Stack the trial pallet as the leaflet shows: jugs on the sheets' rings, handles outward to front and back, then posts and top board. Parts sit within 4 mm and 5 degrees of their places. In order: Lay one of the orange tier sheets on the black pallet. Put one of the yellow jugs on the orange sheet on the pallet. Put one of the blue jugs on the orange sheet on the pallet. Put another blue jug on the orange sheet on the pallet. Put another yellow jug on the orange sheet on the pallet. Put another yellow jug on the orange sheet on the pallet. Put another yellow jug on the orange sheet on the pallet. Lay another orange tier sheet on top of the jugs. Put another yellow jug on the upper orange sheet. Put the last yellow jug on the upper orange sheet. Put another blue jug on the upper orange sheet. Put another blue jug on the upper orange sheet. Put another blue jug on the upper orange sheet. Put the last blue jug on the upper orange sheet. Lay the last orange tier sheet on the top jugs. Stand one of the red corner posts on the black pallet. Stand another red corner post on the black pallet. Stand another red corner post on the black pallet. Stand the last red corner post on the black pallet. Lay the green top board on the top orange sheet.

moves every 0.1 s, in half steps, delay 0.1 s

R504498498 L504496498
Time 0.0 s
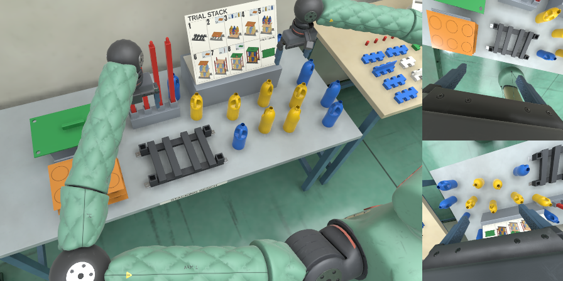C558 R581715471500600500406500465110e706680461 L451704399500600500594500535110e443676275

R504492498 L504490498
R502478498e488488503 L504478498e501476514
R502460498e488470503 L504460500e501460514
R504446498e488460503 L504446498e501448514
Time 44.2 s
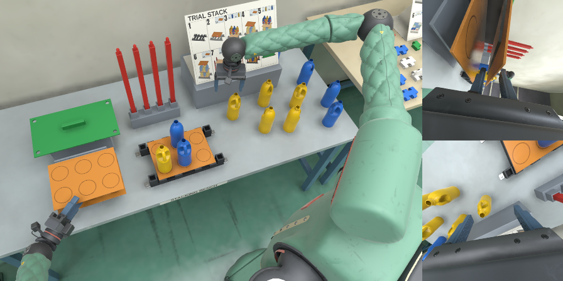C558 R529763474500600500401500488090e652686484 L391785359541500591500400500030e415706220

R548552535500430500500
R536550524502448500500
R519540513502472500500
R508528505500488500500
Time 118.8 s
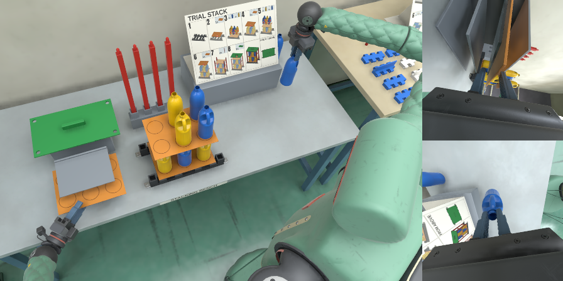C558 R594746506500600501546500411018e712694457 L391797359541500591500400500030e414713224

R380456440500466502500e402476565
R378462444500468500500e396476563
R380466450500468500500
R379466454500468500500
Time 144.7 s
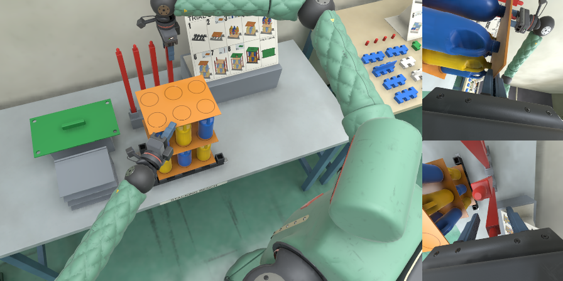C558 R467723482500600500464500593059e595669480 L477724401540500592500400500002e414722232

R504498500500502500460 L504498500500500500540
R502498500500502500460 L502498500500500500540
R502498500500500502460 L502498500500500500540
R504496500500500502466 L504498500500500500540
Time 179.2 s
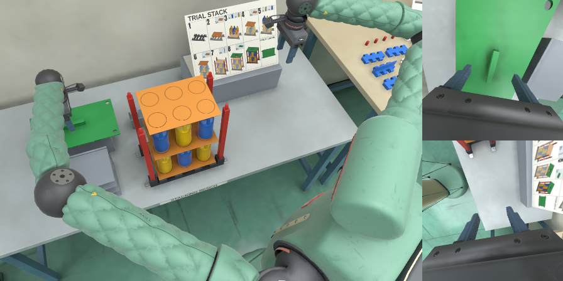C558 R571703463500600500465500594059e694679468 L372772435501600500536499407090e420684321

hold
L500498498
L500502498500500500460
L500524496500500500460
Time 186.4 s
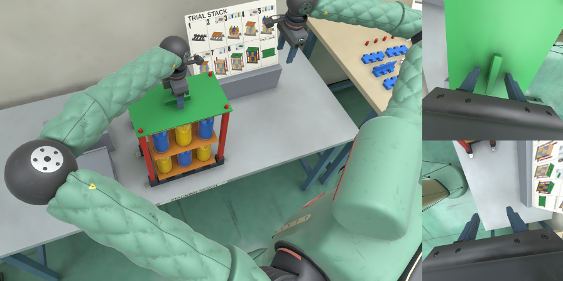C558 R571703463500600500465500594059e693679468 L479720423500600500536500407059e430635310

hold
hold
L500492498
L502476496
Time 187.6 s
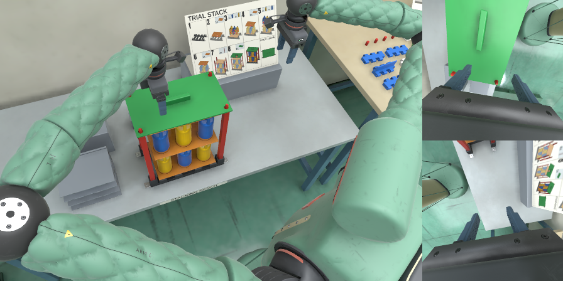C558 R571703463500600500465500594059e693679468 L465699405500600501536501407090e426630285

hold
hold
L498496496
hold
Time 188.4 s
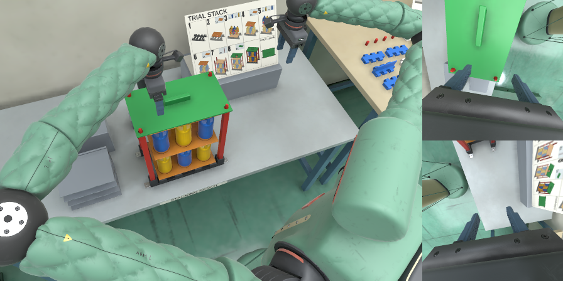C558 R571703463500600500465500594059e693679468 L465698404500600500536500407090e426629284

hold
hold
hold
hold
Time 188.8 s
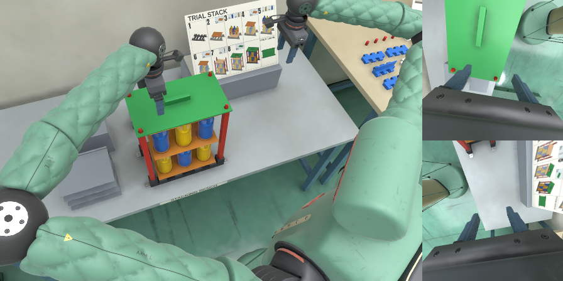C558 R571703463500600500465500594059e693679468 L465698404500600500536500407090e426629284

L500498496
hold
hold
hold
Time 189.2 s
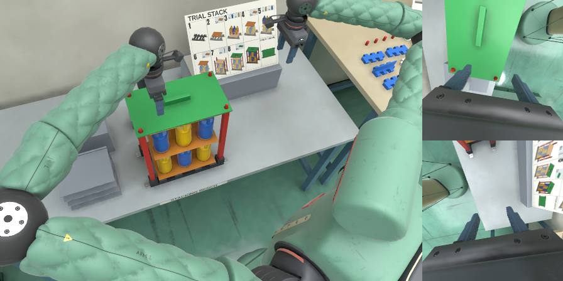C558 R571703463500600500465500594059e693679468 L465698404500600500536500407090e426629284

done
